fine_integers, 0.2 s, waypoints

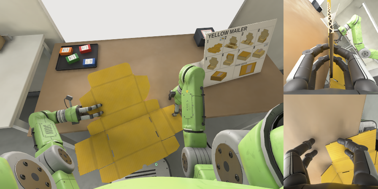R 388 -230 756, -3 6 -100, -100 5 3, 58, tips 18 -49 147, 18 25 145, -18 48 146, -18 -48 146. L 394 157 818, 14 -98 -12, -64 -18 75, 0, tips 19 3 146, 18 -9 146, -18 -8 146, -18 4 145. Base. Camera 95 -8 1434, 49 -7 -87, -13 -99 0
38815,-22954,75625,-21460,22672,932,5756,1850,-4892,14653,1842,2464,14511,-1842,4803,14645,-1842,-4751,14631,39392,15702,81784,16591,-4865,6383,0,1868,293,14602,1842,-891,14622,-1842,-769,14573,-1842,435,14510,0,0,0

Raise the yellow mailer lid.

38971,-23035,75944,-21326,22385,748,4738,1850,-4783,14652,1842,1664,14411,-1842,4782,14624,-1842,-4761,14623,39822,15663,81701,16565,-4922,6303,0,1859,-2867,12302,1842,3588,11094,-1842,3470,11149,-1842,-3438,11349,31,-1,2
